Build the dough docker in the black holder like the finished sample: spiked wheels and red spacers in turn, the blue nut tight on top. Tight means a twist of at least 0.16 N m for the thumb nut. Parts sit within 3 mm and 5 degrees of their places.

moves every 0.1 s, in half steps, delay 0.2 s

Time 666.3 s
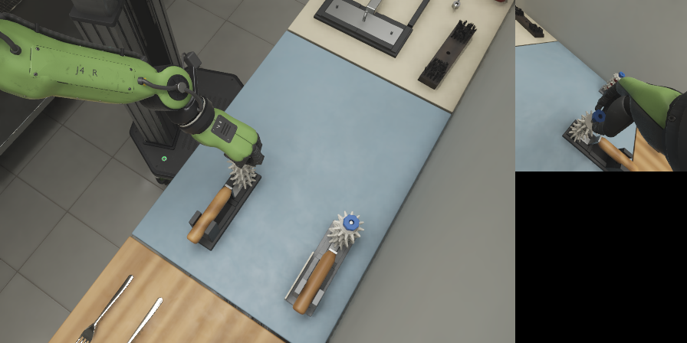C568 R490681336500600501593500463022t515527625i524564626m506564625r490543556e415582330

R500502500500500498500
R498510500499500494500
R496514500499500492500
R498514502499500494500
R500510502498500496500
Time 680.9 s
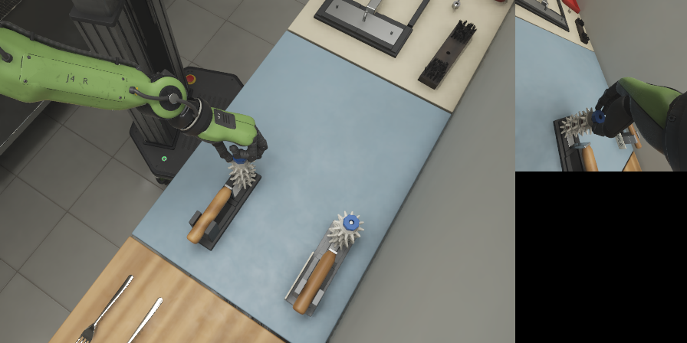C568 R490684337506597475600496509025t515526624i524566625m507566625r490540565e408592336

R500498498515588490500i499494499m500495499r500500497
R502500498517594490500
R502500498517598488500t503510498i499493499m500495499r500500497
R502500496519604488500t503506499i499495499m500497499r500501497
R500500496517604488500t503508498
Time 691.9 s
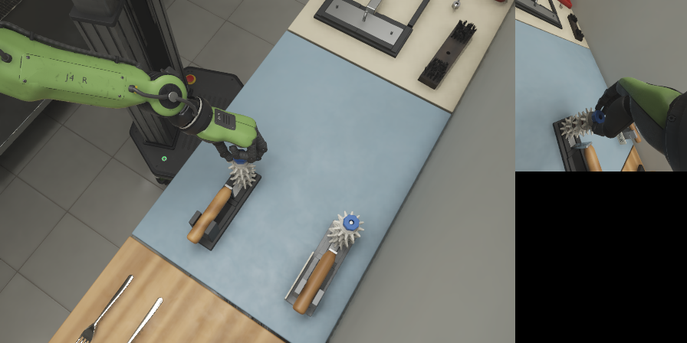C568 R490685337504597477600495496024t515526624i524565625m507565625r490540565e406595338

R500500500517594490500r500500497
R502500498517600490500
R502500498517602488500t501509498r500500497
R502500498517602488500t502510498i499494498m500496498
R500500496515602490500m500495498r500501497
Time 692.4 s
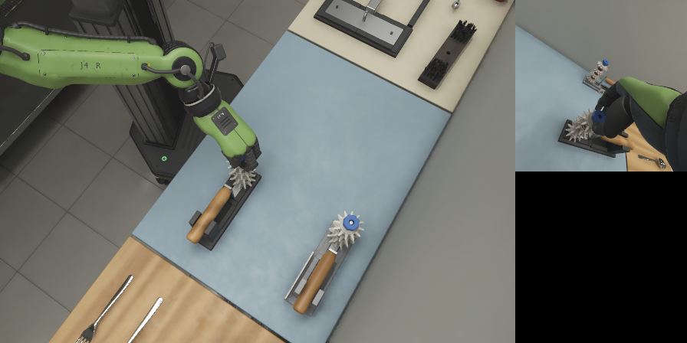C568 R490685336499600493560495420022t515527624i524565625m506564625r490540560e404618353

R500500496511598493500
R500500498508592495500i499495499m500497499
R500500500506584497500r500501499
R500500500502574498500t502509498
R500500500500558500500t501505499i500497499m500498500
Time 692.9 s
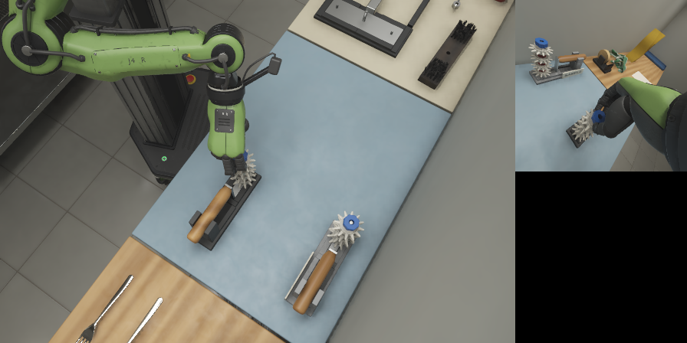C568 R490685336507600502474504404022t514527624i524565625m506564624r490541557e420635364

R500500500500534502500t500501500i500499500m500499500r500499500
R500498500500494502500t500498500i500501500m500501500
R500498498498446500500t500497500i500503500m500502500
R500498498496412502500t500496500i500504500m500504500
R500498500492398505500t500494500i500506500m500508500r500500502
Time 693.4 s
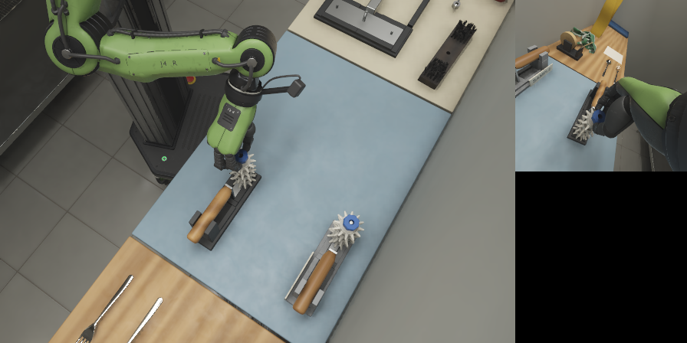C568 R490685336507600501450505413025t514526624i524566626m506565625r490541557e422636365

R502500502489396507500t501494500i500505500r500499505
R502502504487394509500i500504500r500499506
R503502506485392510500t501499500m501502500r500499506
R503500506483392510500t500501500r500500504
R500500504481394512500r500501503
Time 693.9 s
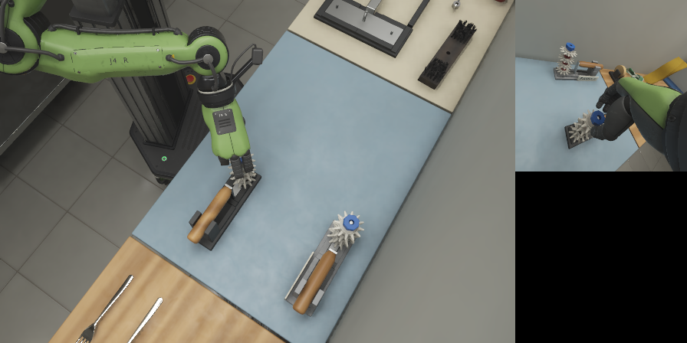C568 R490684336500600496542497410040t515518624i524573625m506573625r490540562e405618353

R500500504481396512500
R502500504483398510500t500505500i500495500m500496500
R500502502483398506500
R498502500488418503500t500505500i500494500m500496500
R498500500494460503500t500504500i500495500m500496500
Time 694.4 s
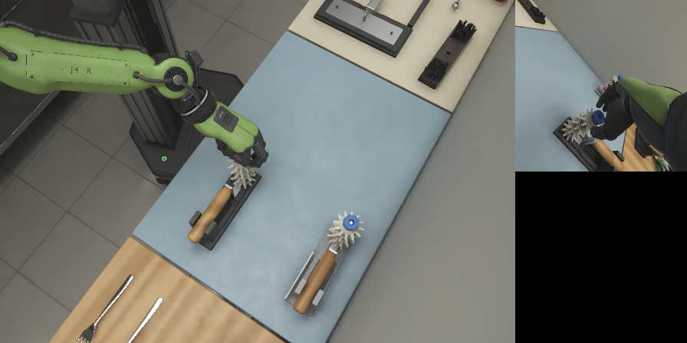C568 R490684337503597478599494487035t515522624i524571626m507572625r490541566e406594337

Rt500504500m500496500
Rt500499500i499499500m500501500
R500498500502512500500t500504499i499497499m500499500
R502500500506536497500t501509498i499495499m500497499r500500497
R502500498510560497500t501512497i499493498m500495498
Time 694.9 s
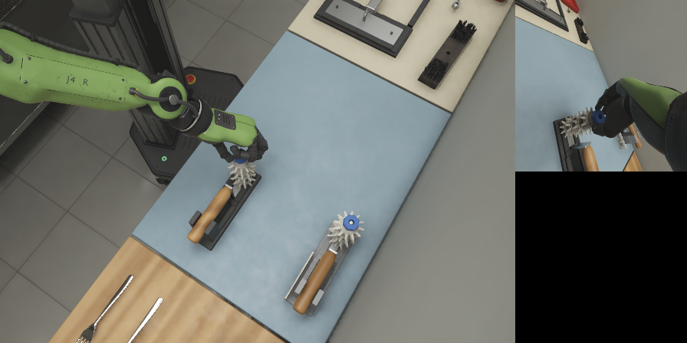C568 R490685337507597475599496513027t515525624i524566626m506568625r490541566e409591335

R500498498514578495500r500500497
R500498498517588492500t502511498i499492498m500496499r500500497
R502498500517594490500
R502500498517598490500t503511498r500500497
R502500498517602488500t503510497r500500497
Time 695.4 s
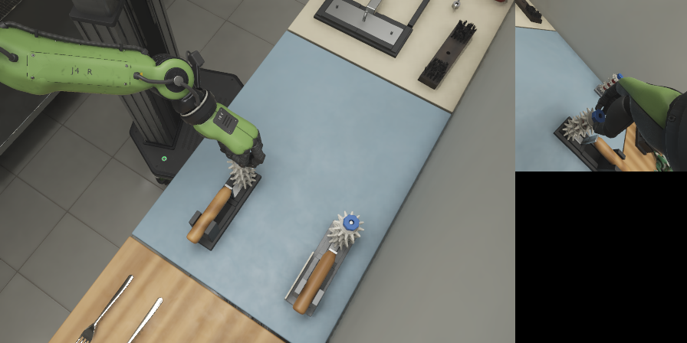C568 R490685336499599486586494449022t514528624i524565625m507565624r490541561e403607345

R502498498517602490500t504508498i499494498m499498499
R502498498515602490500t504506499i499495499m499498500r500501497
R500498496511598493500m500499500
R500498498510592495500i499494499
R500498500506584495500t503506499i499495499r500501499
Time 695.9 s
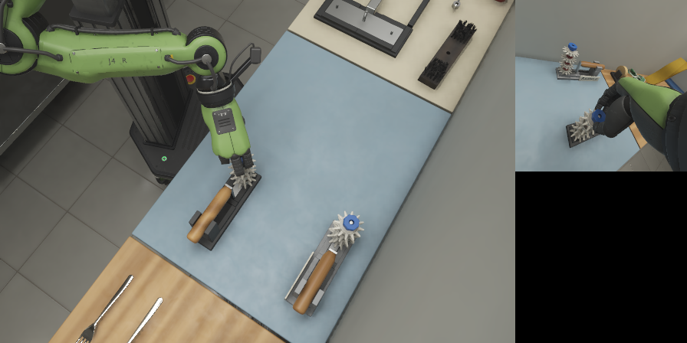C568 R490685336504600501507501400022t514528624i524565626m506565624r490541557e413630361

R500500500502574498500t502504499m500500501r500501500
R500500500500556500500t501502499i499497499m500499500
R500500500500532502500t500501500i500499500m500499500r500499500
R500500498500514502500t500499500i500501500m500501499r500499500
Rt500497500i500503500m500503500
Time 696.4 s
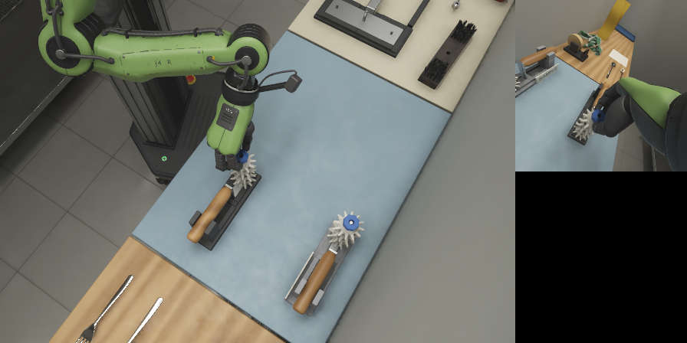C568 R490685336508600501444505418023t515527624i524566626m506566625r490542556e427638366

Rt501496500i500504500m500504500
Rt501493500i500508500m500507500r500500502
Rt501495500m500505500r500499505
Rt500497500i500504499r500499505
Ri500500499r500499506
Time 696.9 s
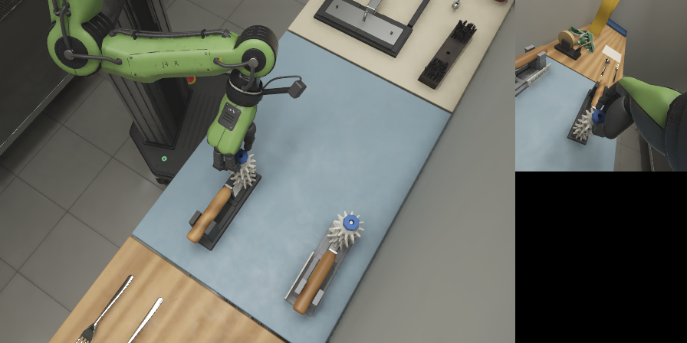C568 R490685336507600501441505420037t515521624i524574626m506572625r490541558e427639366

R498498500500482500500r500500505
R500498498500442500500m500501501r500500504
R500498498496410502500
R500498500492398505500
R500498502491394507500
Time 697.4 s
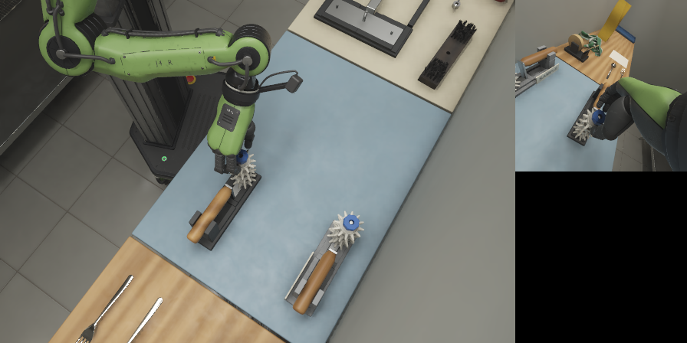C568 R490685336506600502466504406039t515520624i524574625m506574625r490540565e418634363

R502500504487392509500
R505502506485394510500
R503500506483394510500
R500500504483394510500
R500502504483396510500
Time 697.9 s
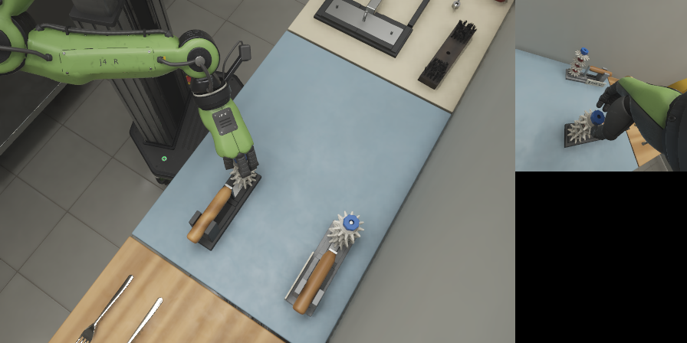C568 R490684336499600492560495420039t515520624i524574625m506574626r490540566e403613349

R500502504481398510500t500505500i500496500m500494500
R500502502483400506500
R498500502488420503500t500505500i500496500m500494499
R498500500494460501500t500504500i500496500m500496499
R498500500498490500500t500504500i500496500m500497500
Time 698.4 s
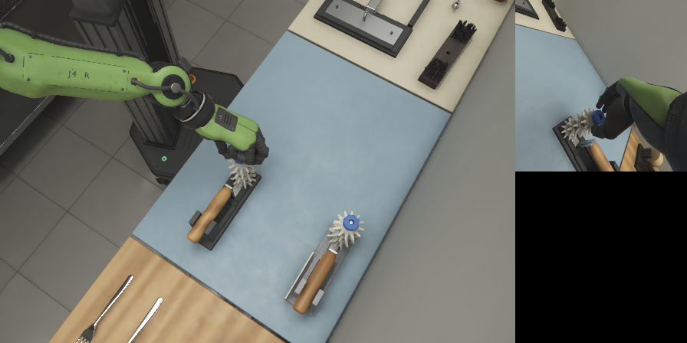C568 R490685337506597476600495504031t515524624i524570625m506569626r490540566e408591335

Rt500501500i499500500m500500501
R500498500502512500500t500504499i499500500m500498499r500500499
R502498500506538499500t500506499i499499500r500500497
R504498500510560497500t500504499i500499500
R502498500514576495500t501506499i500498500m500497500r500500497
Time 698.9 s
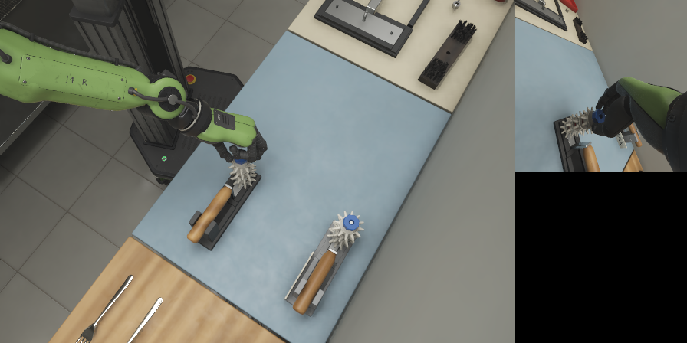C568 R490685337505597477600495501025t515527624i523568625m506566625r490540565e407593336

R500498498517586492500t502507498i500497499m500495499r500500497
R500500498517594490500t502508498
R500500498517600490500t502508498i500496499m499495498r500500497
R500500498517602490500t502509498m499494498
R502500496517602490500t502511497i499496499r500501497
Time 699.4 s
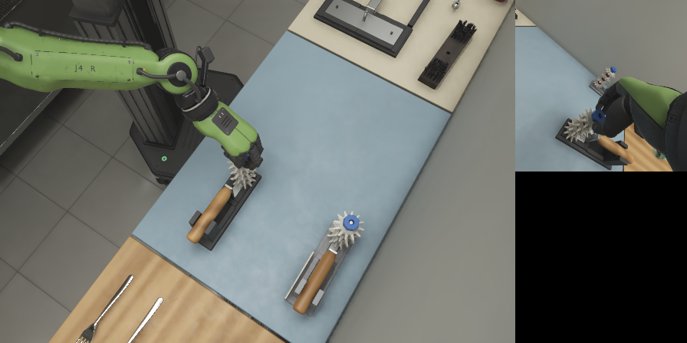C568 R490685336499599489574494433023t515528624i524566625m507566625r490540561e403613349

R500500496515600490500i499496499
R500500496511598493500t502512497i499495499m500494498r500501498
R500500496510594495500r500501498
R498502498506584497500
R498502500504574498500
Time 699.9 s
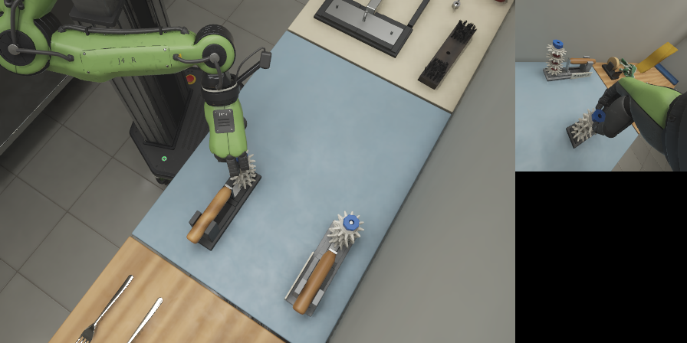C568 R490685336505600502489503401022t515528624i523566625m506565625r490542557e416633362

R500500500502556500500t501507499i500498500m500497500
R500500498500532502500t500501500i500499500m500499500r500500501
R498500498500496502500t500499500i500502500m500501500
R498500498500446500500t500498500i500503500m500503500
R500498498498412502500t500497500i500505500m500504500
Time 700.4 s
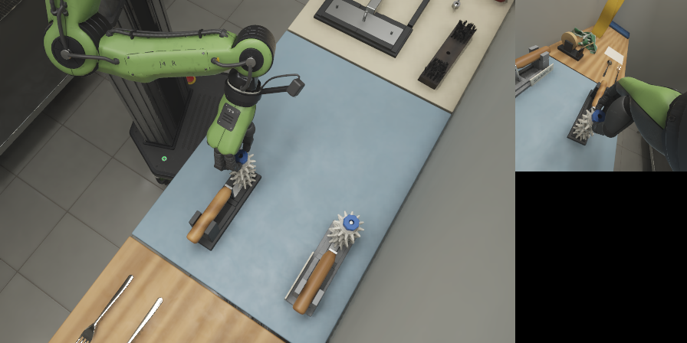C568 R490685336507600501443505418024t515526624i524565625m506565625r490542556e426638366

R500496500494398505500t500495499i500506500m500506500r500499502
R502498502491394507500t500495499m500505500r500499505
R504500504487392509500t500496500i500503500m500504500r500498506
R504500504485392510500t500499500r500499506
R502500504483392510500r500499504
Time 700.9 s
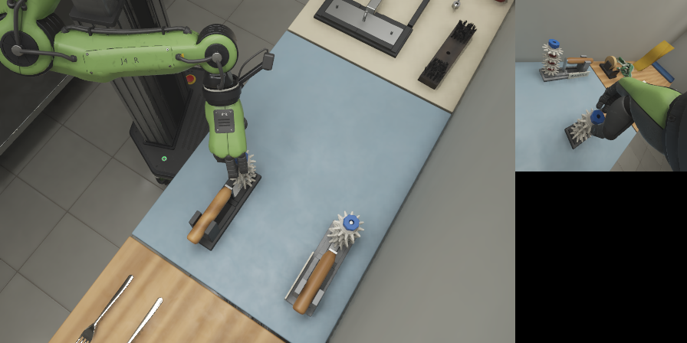C568 R490684336501600499523498403037t515520624i524572625m506572625r490541560e407623356

R501500506483394510500r500500503
R501502506483394510500
R501502506481396510500t500504500i500496500m500496500
R498502504483398506500
R498502502488418503500i500496500
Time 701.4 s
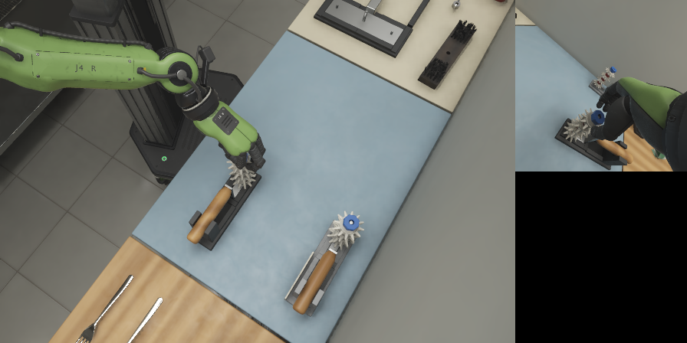C568 R490685336500598482594494467038t515520624i524573625m506573625r490540566e405599340

R498500500494458501500t500503500i500496500m500496500
Rt500503500i500496500
Rm500496500
R500498500502512500500t500503500
R500498500506538499500t500501500m500501500
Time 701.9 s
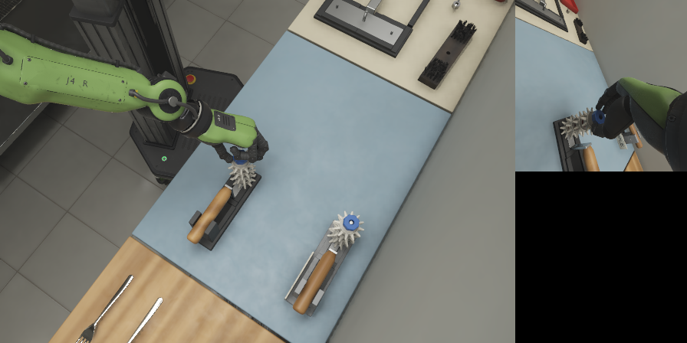C568 R490685337508597476599495514027t515525624i524566625m506567625r490540566e409591335

R502498500510560497500t500505499i500498499m500499499r500500499
R500500498514576495500m500498499r500500497
R500500498515586492500t501503500m500499500
R500498498517594490500t502505499i499497500m500498500r500500497
R502498498517598490500t502506499i499496500m500498500r500500497
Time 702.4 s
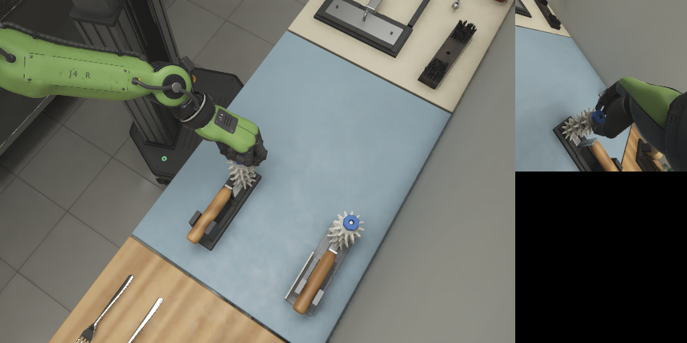C568 R490685336500599483593494465023t514527624i524566625m506565624r490540564e403603342

R504500498517602490500t503507498i499495499m500497499
R502500498517604490500t502508498i499494498m500497499r500500497
R500500496515602490500t503509498i499494498m500496499r500501497
R500500496511598493500t503510498i499494498
R500500498510592495500t503511497i499493498r500501498
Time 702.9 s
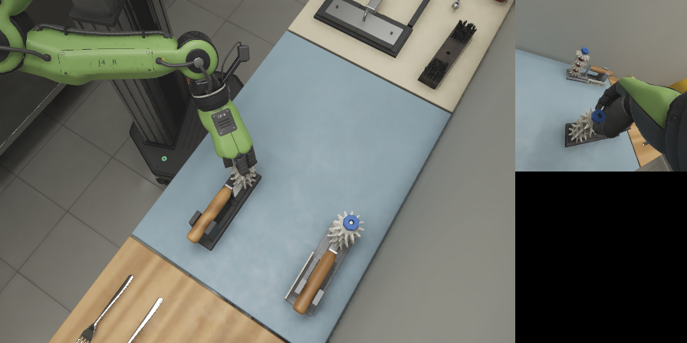C568 R490685336502600499525499403022t514528624i524565625m506564624r490540560e409627358

R500500500506584495500r500501498
R500500500504574498500i499493499
R500500500502556500500t502506499i499496500m500498500
R500500500500534502500t500501500i500499500m500499500r500499501
R500500498500514502500t500499500i500501499m500501500
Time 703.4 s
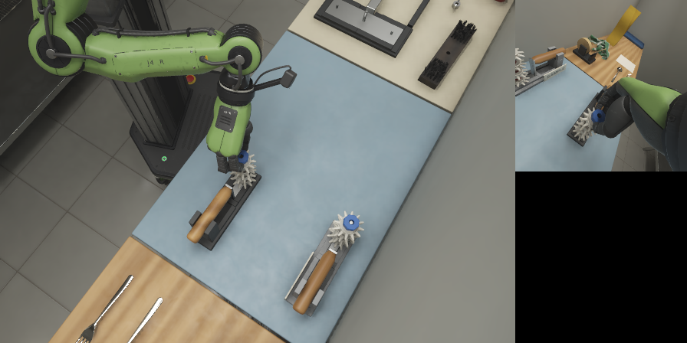C568 R490685336508600501449505414021t514528624i524565625m506564624r490542556e425638366

R500500500500504500500t500498500i500503500m500503500
R500500500t501497500i500505500m500505500
Rt501495500i500506500m500507500r500500502
Rt501495500i500505500m500507501r500499505
Ri500504500r500499506
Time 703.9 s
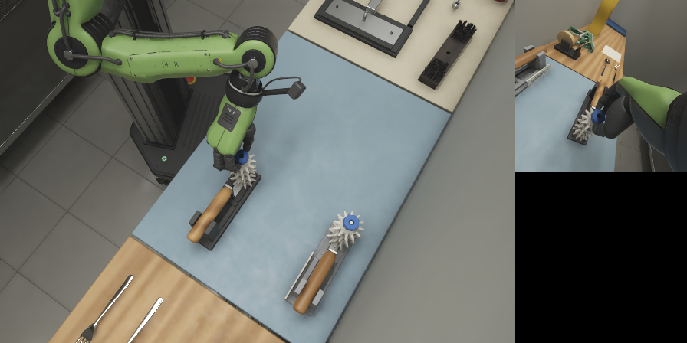C568 R490685336507600500440505420029t514524624i524569625m506567624r490541557e427639366

Rr500500506
R500500500500484500500m500501500r500500504
R500498500500448500500
R498496500498422502500
R498498500494412505500
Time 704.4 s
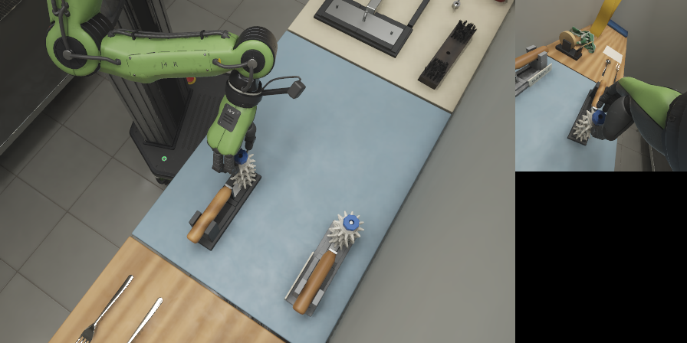C568 R490685336507600501449505414038t515520624i524574625m506573625r490540565e423637365

R500500502492408505500
R504500504490408505500
R504500504489410507500
R502500504487410509500
R500500504485410510500t500505500i500496500m500495500
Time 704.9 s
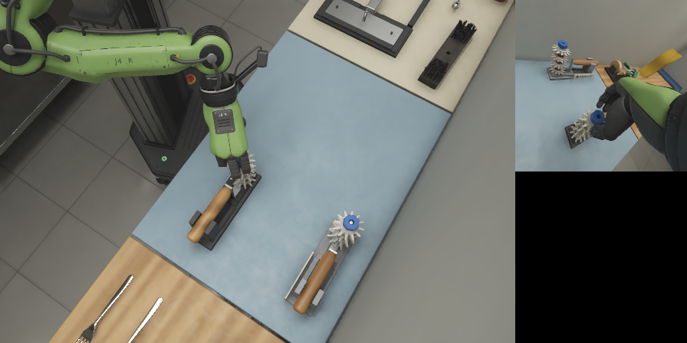C568 R490685336501600498530498405039t515520624i524574625m506573625r490540566e406622355

R500500502485412508500
R500500502489430507500
R500500502494464503500t500503500i500496500m500495500
Rt500503500i500496500
Rt500503500i500496500
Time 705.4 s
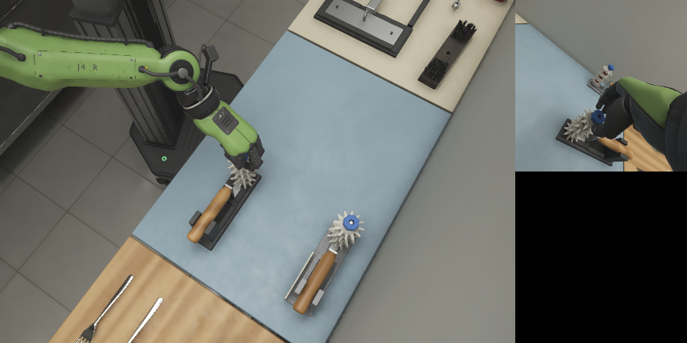C568 R490685336499599485587493451030t515525624i524570625m506569625r490540566e403605344

R498500500504514498500i499500500
R498500498508542495500t501506499i499499500m500497499r500500498
R500502496511568493500r500500497
R500502498515584490500t501507498i500497499
R500502498515594490500t501507498i500496499m500497499r500500497
